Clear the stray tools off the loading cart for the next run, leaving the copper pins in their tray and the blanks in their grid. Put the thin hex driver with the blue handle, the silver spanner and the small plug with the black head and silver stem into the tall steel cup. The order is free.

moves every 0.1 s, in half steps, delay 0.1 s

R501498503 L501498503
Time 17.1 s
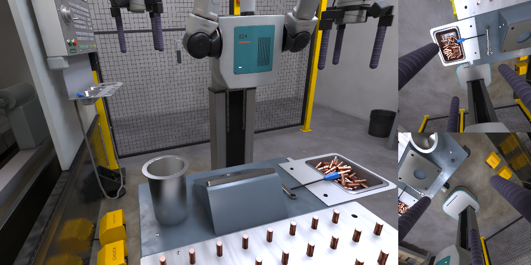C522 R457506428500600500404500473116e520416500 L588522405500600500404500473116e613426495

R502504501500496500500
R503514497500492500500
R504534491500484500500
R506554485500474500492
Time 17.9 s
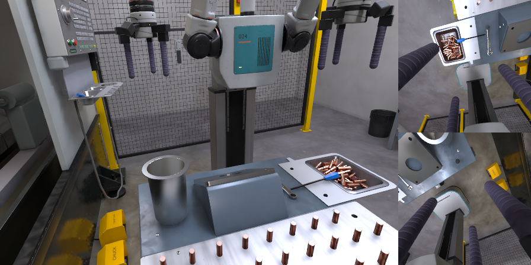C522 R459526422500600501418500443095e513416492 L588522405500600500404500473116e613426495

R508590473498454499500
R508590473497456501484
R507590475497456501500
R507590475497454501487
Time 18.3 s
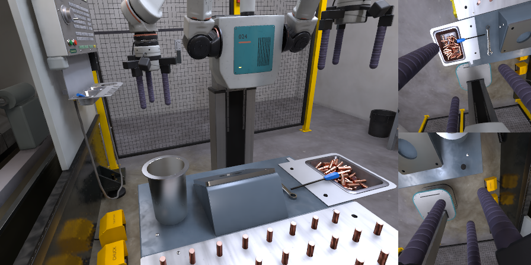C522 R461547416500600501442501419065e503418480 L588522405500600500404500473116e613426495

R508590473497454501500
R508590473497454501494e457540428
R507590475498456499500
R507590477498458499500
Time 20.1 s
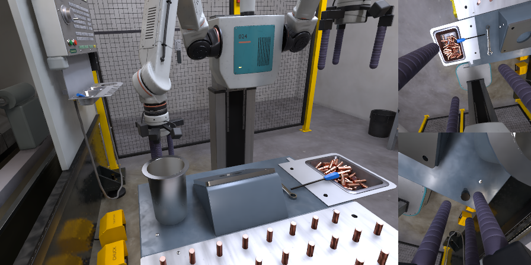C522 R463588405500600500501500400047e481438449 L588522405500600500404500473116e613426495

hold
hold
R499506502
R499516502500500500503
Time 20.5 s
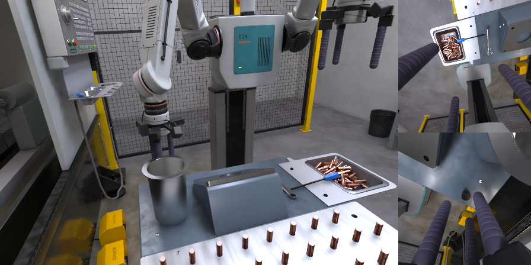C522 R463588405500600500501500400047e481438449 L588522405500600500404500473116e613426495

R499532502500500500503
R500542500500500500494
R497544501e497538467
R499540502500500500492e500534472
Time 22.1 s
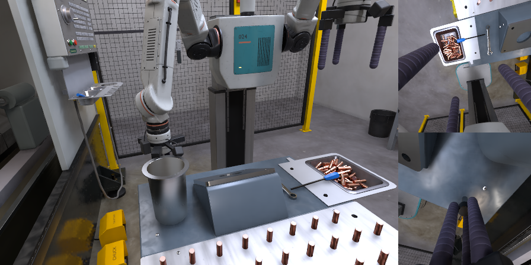C522 R463602404500600500501500400021e479448441 L588522405500600500404500473116e613426495

hold
R501486503
R501470503
R503446499500502500500
R504422495
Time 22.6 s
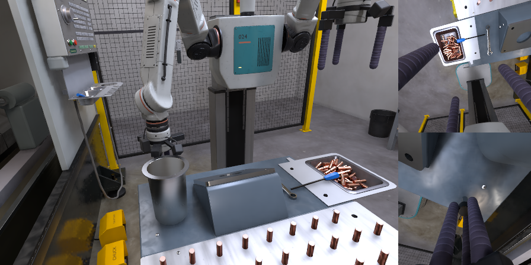C522 R463599405500600500501500400021e480446443 L588522405500600500404500473116e613426495

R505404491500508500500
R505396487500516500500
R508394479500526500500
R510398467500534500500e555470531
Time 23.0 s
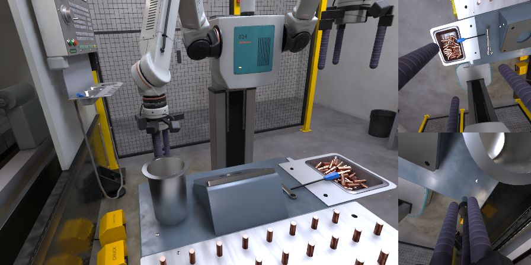C522 R463583403500600500496500400021e485434453 L588522405500600500404500473116e613426495

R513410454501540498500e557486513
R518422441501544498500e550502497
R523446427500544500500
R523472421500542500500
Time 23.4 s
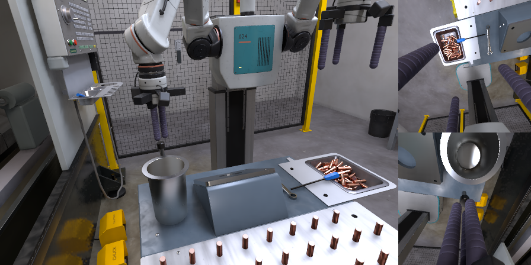C522 R466560392500600500465500406007e496429459 L588522405500600500404500473116e613426495

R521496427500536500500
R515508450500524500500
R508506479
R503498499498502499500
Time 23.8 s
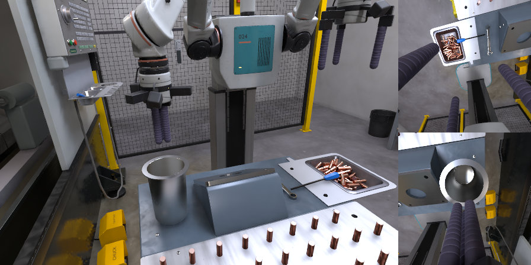C522 R471557378500600500443500418008e502436451 L588522405500600500404500473116e613426495

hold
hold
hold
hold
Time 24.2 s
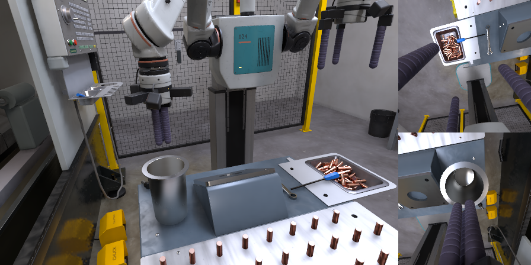C522 R471558377500600500441500419008e502436451 L588522405500600500404500473116e613426495

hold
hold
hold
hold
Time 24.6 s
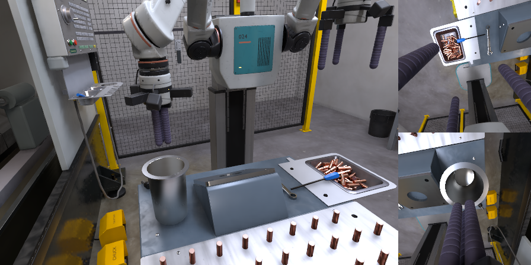C522 R471558376500600500441500419008e502436451 L588522405500600500404500473116e613426495

hold
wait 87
R500498513500498500514
R495500524500496500511
R491504541500492500500
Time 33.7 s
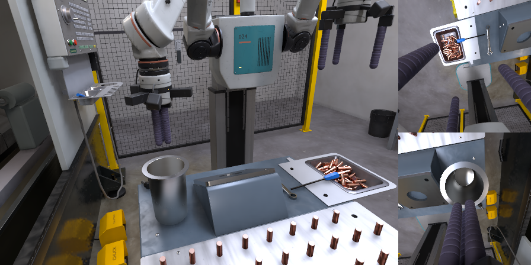C522 R471558377500600500441500419008e502436451 L588522405500600500404500473116e613426495

R487508557500490500521
R485514569500488500500
R483520575499486502519e488482521
R483526573500486500500e488488515
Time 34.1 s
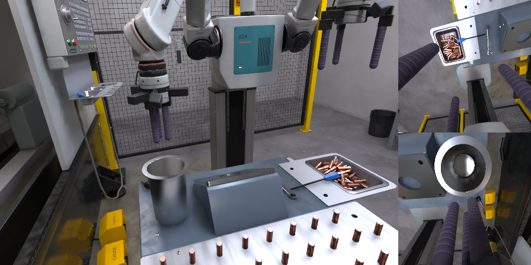C522 R468560386500600500447500416019e499431456 L588522405500600500404500473116e613426495

R487530568500488500506e484492509
R490532560502490501500
R492530550502492501500
R494522534
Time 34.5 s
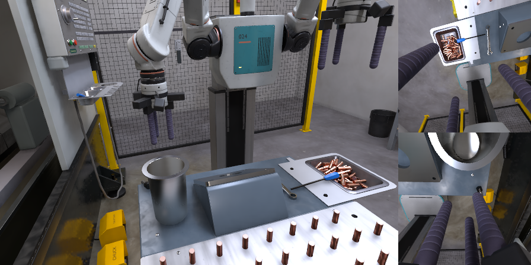C522 R465567402500600500455500411044e495428459 L588522405500600500404500473116e613426495

R498512523500498500500
hold
R500498504499498502505
hold
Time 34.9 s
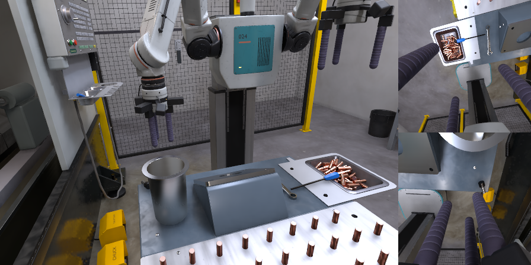C522 R463571408500600500458500409044e492428460 L588522405500600500404500473116e613426495

R501498503500500500500
R501498503500500500497
hold
hold
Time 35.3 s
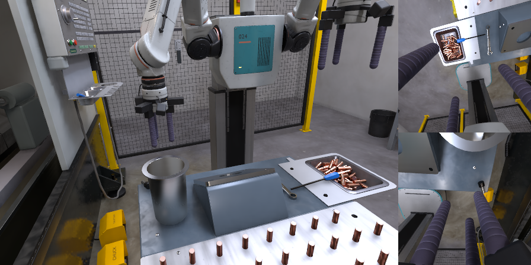C522 R463571408500600500459500409049e492428460 L588522405500600500404500473116e613426495

hold
R494506500
R485516499498496499500
R472532496496492499500
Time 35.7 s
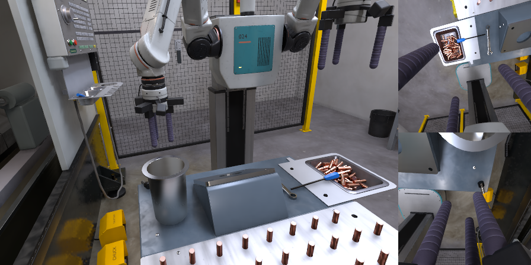C522 R463572408500600500459500409046e492429459 L588522405500600500404500473116e613426495

R462548494497488497495
R455562494497484497500
R456568492494484498494
R466564494494486500500
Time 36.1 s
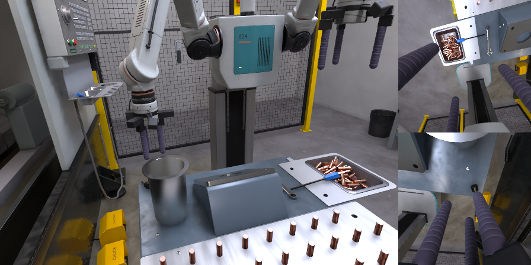C522 R455582406502600498467499405042e479435453 L588522405500600500404500473116e613426495

R476552495496490500500
R488534498497494501500
R496520500498496499500
hold
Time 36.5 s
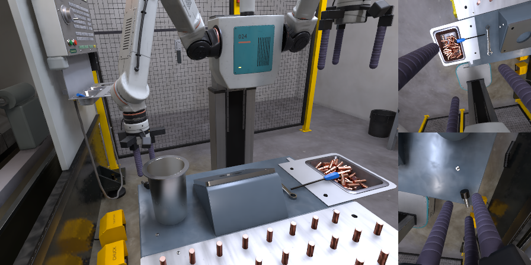C522 R449595405503600496475497403040e468444448 L588522405500600500404500473116e613426495

hold
R501496503
R501498503
hold
R501506503499502502500e511510487
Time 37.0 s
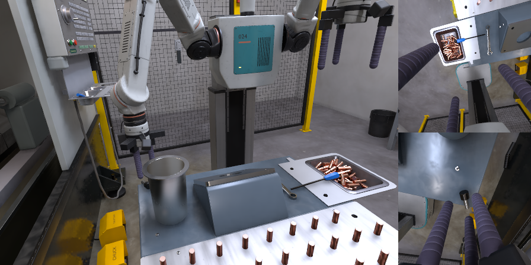C522 R448596405504600496476497403040e466444448 L588522405500600500404500473116e613426495

R501514503499506502503
R502528501500508500503
R502536501500508500496
R501540503500508500500
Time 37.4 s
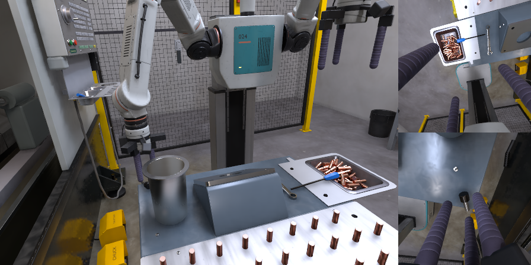C522 R449600404503600496472497404043e467447445 L588522405500600500404500473116e613426495

R502536501500506500493
R502524501
R502512501
hold
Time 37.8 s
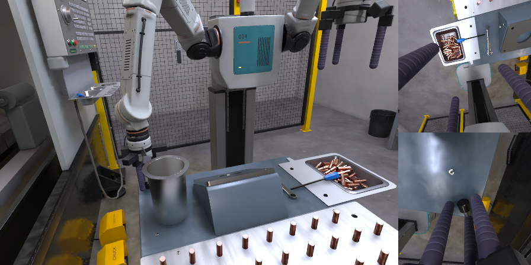C522 R449608404503600496468497405036e465453441 L588522405500600500404500473116e613426495

hold
R501498503500500500464
R501498503
hold
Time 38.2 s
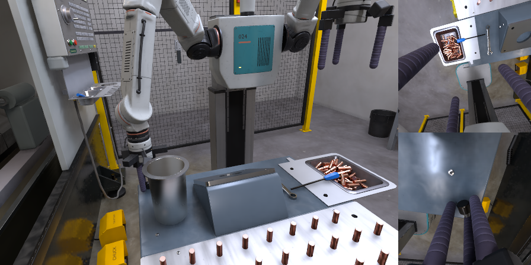C522 R449609404503600496468497405022e465454441 L588522405500600500404500473116e613426495

hold
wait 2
R501484503
R501468503
R502444501
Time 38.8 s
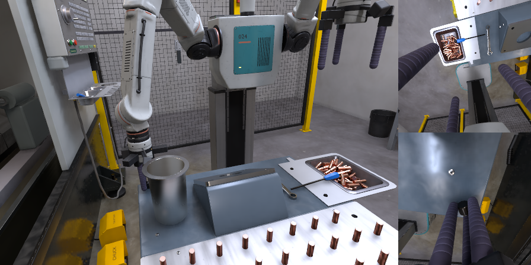C522 R449608404503600496468497405022e465453441 L588522405500600500404500473116e613426495

R505422498
R507404494500502500500e547442533
R509394493500506500500e556440538
R511388487502510501500e560444540
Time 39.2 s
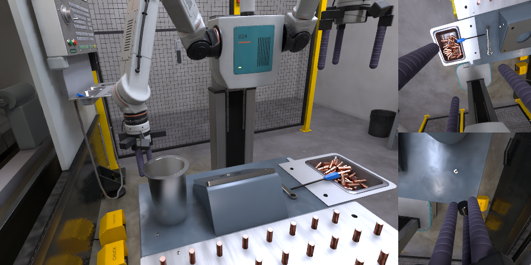C522 R449595404503600496468497405022e471442448 L588522405500600500404500473116e613426495

R515390484504516501500
R520394475504524501500
R525400467502530501500
R534410455503532499500
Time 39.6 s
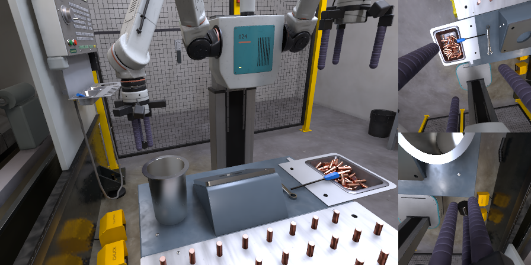C522 R452568399501600496456497410022e485430458 L588522405500600500404500473116e613426495

R542424445504534500500
R548450435504534501500e563520475 L501498503
R552480430502532501500e553534460
R551514434500532500500e540546451
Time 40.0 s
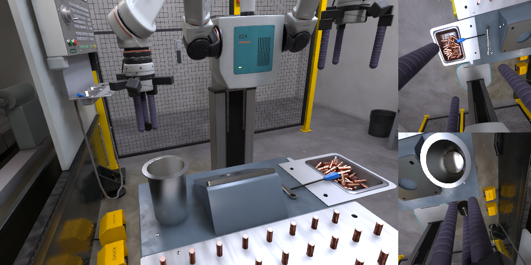C522 R461552387500600499434499424022e499430458 L588522405500600500404500473116e613426495

R543540443500532500500e529552447
R531554463500526500500e519552449
R519554477500520500500e512544457
R510540491500514500500
